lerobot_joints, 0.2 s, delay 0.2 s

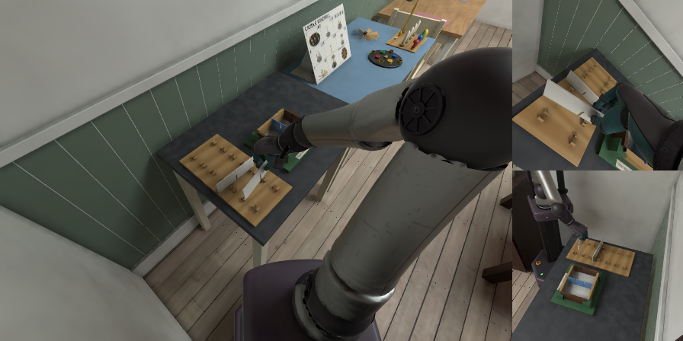R joints 21 18 24 120 50 29 -95, 453 108 144, 0 0 -100, 58 82 0, 0, tips 15 39 124, 23 53 126, 6 53 125, -10 41 57, -22 41 51. Torso joints 705. Camera 15 151 731, 59 -2 -81, -4 -100 0
{"j1.pos": 20.7, "j2.pos": 17.7, "j3.pos": 24.5, "j4.pos": 120.4, "j5.pos": 49.6, "j6.pos": 29.0, "j7.pos": -94.6, "grip.pos": 0, "thumb_x.pos": 15.1, "thumb_y.pos": 39.5, "thumb_z.pos": 123.8, "index_x.pos": 23.4, "index_y.pos": 53.4, "index_z.pos": 125.6, "middle_x.pos": 5.9, "middle_y.pos": 53.3, "middle_z.pos": 124.7, "ring_x.pos": -10.3, "ring_y.pos": 41.4, "ring_z.pos": 56.5, "little_x.pos": -21.9, "little_y.pos": 41.5, "little_z.pos": 51.1, "t1.pos": 704.9}

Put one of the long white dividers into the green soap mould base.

{"j1.pos": 21.3, "j2.pos": 20.9, "j3.pos": 23.0, "j4.pos": 116.1, "j5.pos": 47.8, "j6.pos": 30.8, "j7.pos": -94.0, "grip.pos": 0, "thumb_x.pos": 16.4, "thumb_y.pos": 55.5, "thumb_z.pos": 117.7, "index_x.pos": 21.4, "index_y.pos": 44.6, "index_z.pos": 122.5, "middle_x.pos": 5.4, "middle_y.pos": 45.8, "middle_z.pos": 121.1, "ring_x.pos": -10.2, "ring_y.pos": 43.3, "ring_z.pos": 55.6, "little_x.pos": -21.5, "little_y.pos": 41.5, "little_z.pos": 50.8, "t1.pos": 704.9}
